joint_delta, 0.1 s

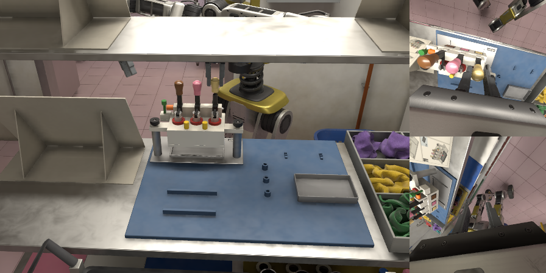R joints 116 76 -109 116 -58 77 44, 364 -242 1055, -2 47 -88, -13 -88 -46, 36. L joints 122 43 -95 118 -62 94 -67, 338 138 1124, 0 -1 -100, -62 79 -1, 26. Torso joints 429. Base. Camera 1169 859 1637, -62 -57 -54, -67 74 -2

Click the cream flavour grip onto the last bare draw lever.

R500500500500500500500500 L501502494506497494501474 B500500500
